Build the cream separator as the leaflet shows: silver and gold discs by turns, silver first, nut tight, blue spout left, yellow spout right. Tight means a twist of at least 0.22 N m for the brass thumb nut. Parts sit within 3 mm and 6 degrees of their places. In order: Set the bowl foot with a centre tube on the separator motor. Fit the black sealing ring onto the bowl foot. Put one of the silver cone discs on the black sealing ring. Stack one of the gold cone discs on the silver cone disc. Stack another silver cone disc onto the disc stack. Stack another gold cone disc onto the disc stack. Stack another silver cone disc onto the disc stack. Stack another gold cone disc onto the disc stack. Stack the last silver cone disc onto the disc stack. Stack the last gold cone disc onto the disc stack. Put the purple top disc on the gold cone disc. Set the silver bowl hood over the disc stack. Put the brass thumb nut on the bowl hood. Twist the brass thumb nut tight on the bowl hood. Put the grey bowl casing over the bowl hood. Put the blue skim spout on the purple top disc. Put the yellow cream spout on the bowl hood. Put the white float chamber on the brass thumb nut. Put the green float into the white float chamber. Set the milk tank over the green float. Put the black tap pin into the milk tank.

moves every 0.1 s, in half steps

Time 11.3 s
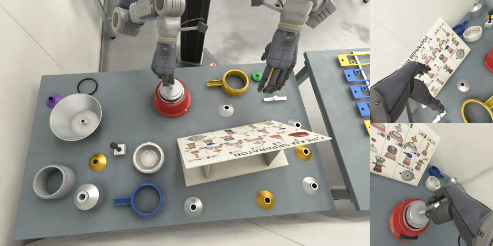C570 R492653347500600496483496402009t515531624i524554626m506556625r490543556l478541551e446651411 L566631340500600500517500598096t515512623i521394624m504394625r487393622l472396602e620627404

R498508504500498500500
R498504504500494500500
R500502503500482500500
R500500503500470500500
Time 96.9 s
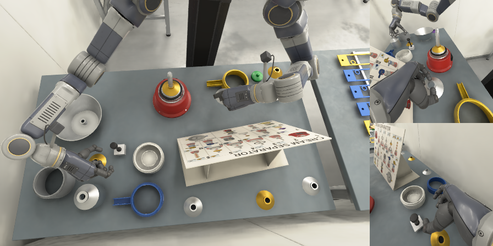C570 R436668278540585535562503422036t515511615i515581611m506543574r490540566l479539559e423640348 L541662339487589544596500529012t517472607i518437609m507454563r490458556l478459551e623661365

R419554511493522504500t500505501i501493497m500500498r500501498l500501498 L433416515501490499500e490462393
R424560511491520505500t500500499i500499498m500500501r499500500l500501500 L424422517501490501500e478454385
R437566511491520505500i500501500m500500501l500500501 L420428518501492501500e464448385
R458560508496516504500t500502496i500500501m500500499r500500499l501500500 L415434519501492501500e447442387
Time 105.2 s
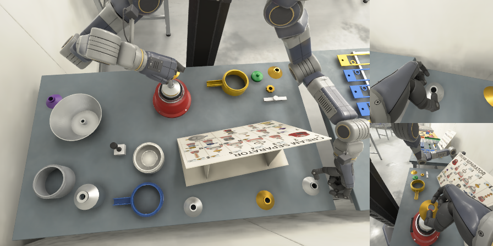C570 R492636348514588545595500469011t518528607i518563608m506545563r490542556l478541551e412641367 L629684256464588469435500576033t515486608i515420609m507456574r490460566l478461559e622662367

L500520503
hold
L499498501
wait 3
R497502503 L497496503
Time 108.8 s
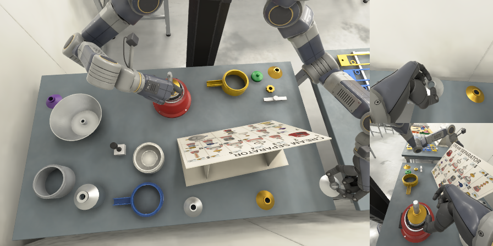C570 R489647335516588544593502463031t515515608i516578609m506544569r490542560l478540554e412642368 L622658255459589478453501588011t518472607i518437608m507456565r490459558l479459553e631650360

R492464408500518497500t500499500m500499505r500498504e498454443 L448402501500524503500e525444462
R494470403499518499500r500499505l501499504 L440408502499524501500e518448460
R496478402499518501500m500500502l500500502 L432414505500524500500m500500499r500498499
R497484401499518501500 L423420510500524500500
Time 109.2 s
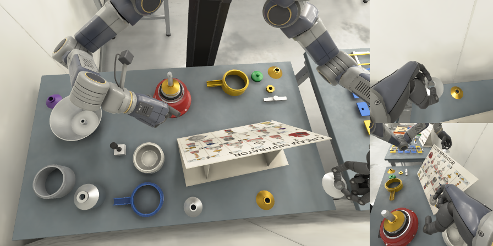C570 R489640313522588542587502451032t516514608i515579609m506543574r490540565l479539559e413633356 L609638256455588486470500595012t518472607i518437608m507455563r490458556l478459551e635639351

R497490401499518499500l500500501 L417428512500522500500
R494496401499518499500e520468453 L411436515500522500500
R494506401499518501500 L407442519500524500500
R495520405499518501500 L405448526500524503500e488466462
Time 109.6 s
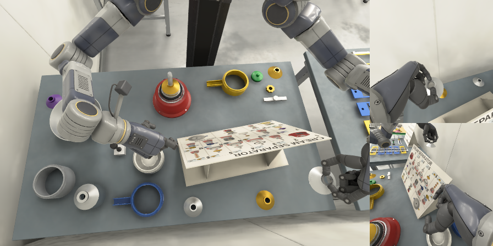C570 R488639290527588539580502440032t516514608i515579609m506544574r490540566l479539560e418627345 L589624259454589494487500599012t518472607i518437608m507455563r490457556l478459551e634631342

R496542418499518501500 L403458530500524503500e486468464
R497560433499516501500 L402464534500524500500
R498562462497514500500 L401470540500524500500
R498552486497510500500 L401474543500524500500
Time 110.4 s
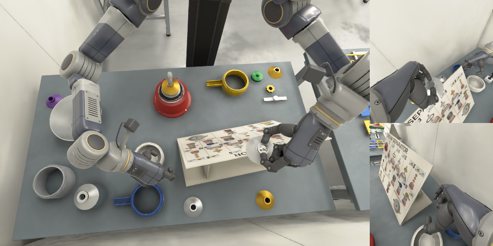C570 R488654274532588534571502429032t516514608i515579609m506544574r490540566l479539560e423631342 L546612277454588510523500597012t518472607i518437608m507455563r490457556l478459551e624622327

L411498563500522500500e462494470
L414502569500524500500e462496472
L418504573500524500500e463496474
L421506576500524500500e460498474
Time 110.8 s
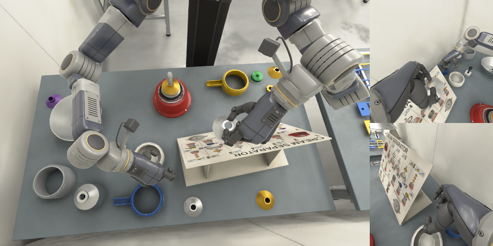C570 R488654274532588534571502429032t516514608i515579609m506544574r490540566l479539560e423631342 L527613292457589518540500592012t518472607i518437608m507455563r490457556l478459551e616621320

R500498503 L425510581501524501500e457502476
L429514582501524501500e457502479
L433518584500524500500
L436520587500524500500
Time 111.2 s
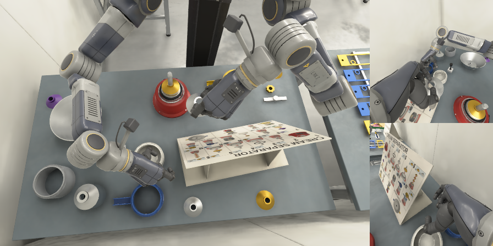C570 R488654274532588534571502429032t516514608i515579609m506544574r490540566l479539560e423631342 L511616309462588526556500583012t518472607i518437608m507455563r490457556l478459551e606621315

L440522589501522501500
L445526592501522501500t498498498
L451530592499524501500e455508489
L455536591499524501500e454510493
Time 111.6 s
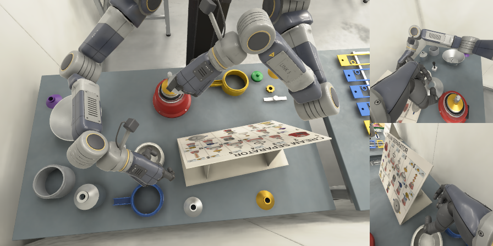C570 R488654274532588534571502429032t516514608i515579609m506544574r490540566l479539560e423631342 L498622329466588533570500572012t517472607i518437608m507455563r490457556l478459551e595622311

L462546590500524500500e458522498
L468552582500522500500e464530502
L480552558501518501500e481534509
L491546535501512501500
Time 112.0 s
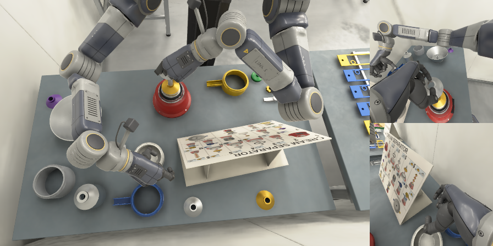C570 R488654274532588534571502429032t516514608i515579609m506544574r490540566l479539560e423631342 L491633346472588538581500559012t516472607i518437608m507455563r490457556l478459551e587627312

L498526515500506500500
hold
L501500501
hold
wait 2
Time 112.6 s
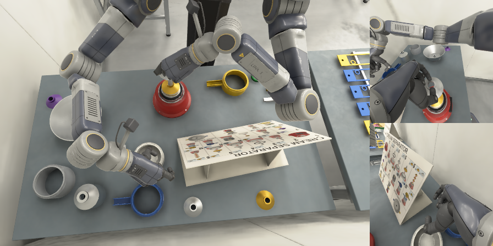C570 R488654274532588534571502429032t516514608i515579609m506544574r490540566l479539560e423631342 L490637348473588539582500557012t516472607i518437608m507455563r490457556l478459551e587630312

L504500502
R504498502
L503500500
hold
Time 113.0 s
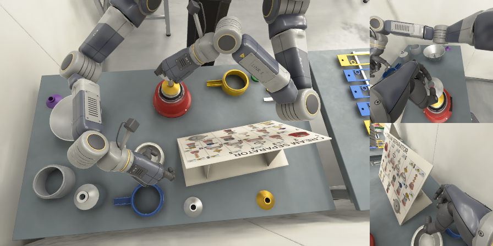C570 R488654274532588534571502429032t516514608i515579609m506544574r490540566l479539560e423631342 L490637347473588539582500557012t516472607i518437608m507455563r490457556l478459551e588630313

hold
hold
L501502504
L503504506503500500500
L503506506
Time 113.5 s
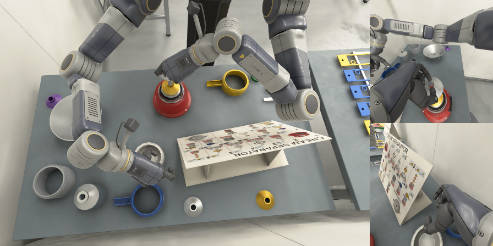C570 R488654274532588534571502429032t516514608i515579609m506544574r490540566l479539560e423631342 L491638348473588540582499557012t516472607i518437608m507455563r490457556l478459551e588631313

L503510503503500500500
L503514503
L501522501
L501542501
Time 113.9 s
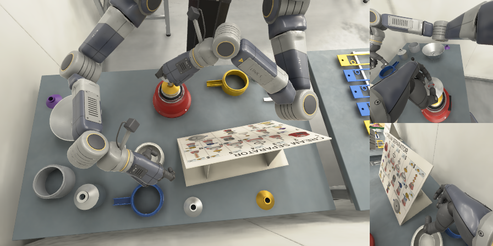C570 R488654274532588534571502429032t516514608i515579609m506544574r490540566l479539560e423631342 L491642348473587541582499557012t516472607i518437608m507455563r490457556l478459551e589634314

L501562501
L501570501e528544531
L501568501e528536531
L503552503
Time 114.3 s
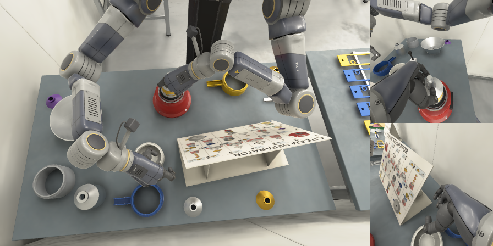C570 R488654274532588534571502429032t516514608i515579609m506544574r490540566l479539560e423631342 L491657348473587541582498557012t516472607i518437608m507455563r490457556l478459551e595643321

L503536503
L501518501
hold
L501500501
hold
Lt500498499i501505497
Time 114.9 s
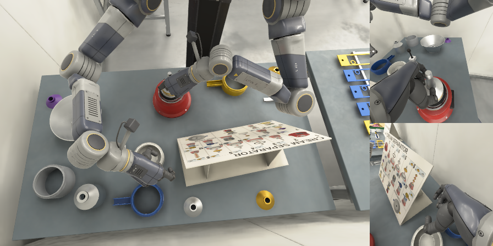C570 R488654274532588534571502429032t516514608i515579609m506544574r490540566l479539560e423631342 L491661348473587541582499557012t516472607i518437608m507455563r490457556l478459551e597646324

L501498501t500499499i500502499
L501492499t500501500i500499500
L509472489t500503500i500498500
L520454480t499504501i499496500
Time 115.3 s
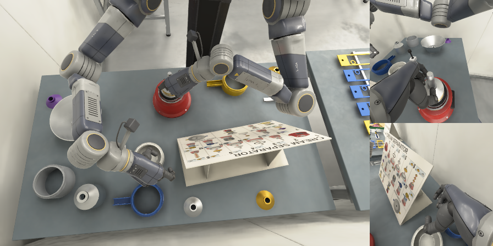C570 R488654274532588534571502429032t516514608i515579609m506544574r490540566l479539560e423631342 L491658347473587541582498557013t516473607i518436608m507455563r490457556l478459551e597645323

L537456467500498503500t499508501i499490500m500501504r500501502l500501502
L555468456500496506500t499512502i498485501m500501506r500502506l501502505
L572474446500496506500t500509501i499489501m500500506r500501505l500501504e584496537
L581476441498496504500t500504500m500500506r500501503e585494544
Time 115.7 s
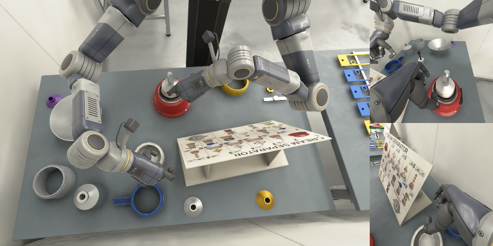C570 R488654274532588534571502429032t516514608i515579609m506544574r490540566l479539560e423631342 L503650337470587540581501559031t515485609i516422609m507456568r490459561l478460555e610643327

L584472438499494501500m500500505r500500502l500500502e575490545
L583468440501492499500r500500502
L581464441502492496500m500500502r500500502
L578462441502492496500r500500502l500500502
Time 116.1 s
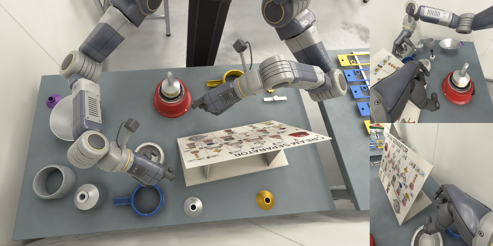C570 R488654274532588534571502429032t516514608i515579609m506544574r490540566l479539560e423631342 L521643324467587538577501564032t515485608i516421609m507456573r490459563l478460557e624640336

L577460439502492496500r500500502
L577458439500492497500r500500502e533470516
L577456439501490499500l501500501e530468513
L577456439503488497500r500501501e524472508
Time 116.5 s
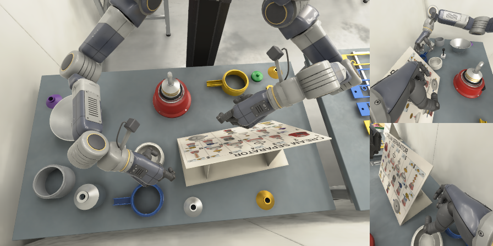C570 R488654274532588534571502429032t516514608i515579609m506544574r490540566l479539560e423631342 L538634310466587536572500569032t515485608i516421609m507456574r490459565l478460559e631634341

L574458436503486500500r500501501e518472505
L573458435503486500500l500501501e515472502
L573460435501486501500e514470501
L573464432500484503500
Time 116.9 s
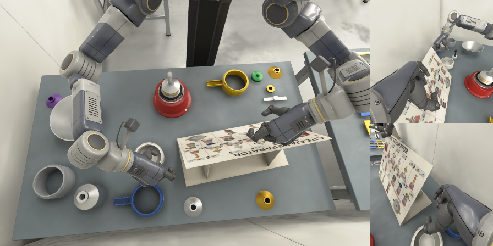C570 R488654274532588534571502429032t516514608i515579609m506544574r490540566l479539560e423631342 L555625295462586534565499576032t515485608i516421609m507456574r490460566l479461560e635628342

L572470428501482504500
L569476425503480506500
L568488423501478507500
L565500420501478507500e500488494
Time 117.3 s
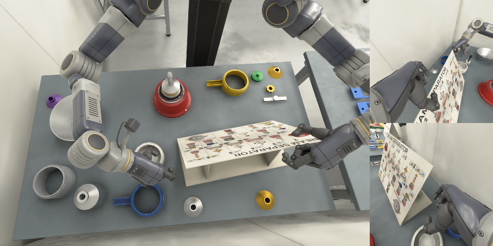C570 R489654274532588534571502429032t516514608i515579609m506544574r490540566l479539560e423631342 L571620278453583529552500585032t515485608i516421609m507456574r490460566l478461560e636625341

L560520420500476508500e497498494
L551542422500476508500e490516495
L537564430500480508500e485528495
L526580439501482507500
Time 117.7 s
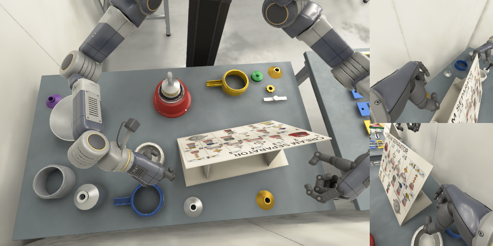C570 R489654274532588534571502429032t516514608i515579609m506544574r490540566l479539560e423631342 L582628260443580521538503593032t515485608i516421609m507456574r490460566l478461560e635627340

L514592450500484506500
L505598458500486503500
L500602467501490501500e477540502
L496604474501492501500e477538502
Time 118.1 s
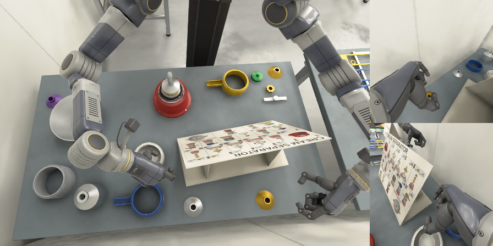C570 R489654274532588534571502429032t516514608i515579609m506544574r490540566l479539560e423631342 L585650250439577516528503596032t515485608i516421609m507456574r490460566l478461560e630636340

L491604478501492501500e474538501
L490604482501492501500
L487602488503494500500
L486598491503494500500
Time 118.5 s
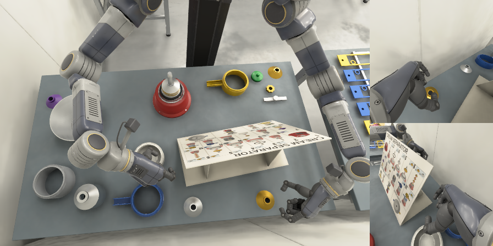C570 R489654274532588534571502429032t516514608i515579609m506544574r490540566l479539560e423631342 L583673245437576514523501597032t515485608i516421609m507456574r490460566l478461560e624645340

L486580494501494501500
L490558498
L496530501
L499508501499498499500
